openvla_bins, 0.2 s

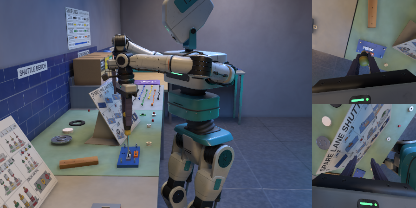R -181 -67 1571, 1 97 24, 96 -8 27, 54. L -121 75 1258, 1 97 24, -42 -22 88, 29. Base. Camera 565, -1 -97 -24

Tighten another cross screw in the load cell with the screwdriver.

128 128 128 128 128 128 108 129 127 128 128 52 109 0 128 128 128
